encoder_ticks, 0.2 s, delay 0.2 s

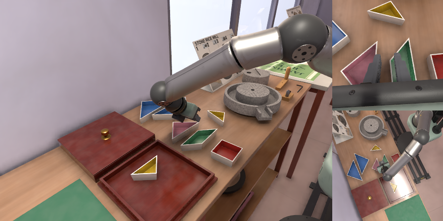R joints -50 58 -26 71 -13 80 -57, 556 225 101, -4 -68 -73, -100 -2 7, 22. Torso joints 495. Base. Camera 155 775 554, 60 -60 -52, -73 -69 -5
1478,2713,1752,2856,1899,2956,1401,22,495,0,0,2048

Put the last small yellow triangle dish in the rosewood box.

1425,2597,1709,3141,1765,2716,1393,22,495,0,0,2048
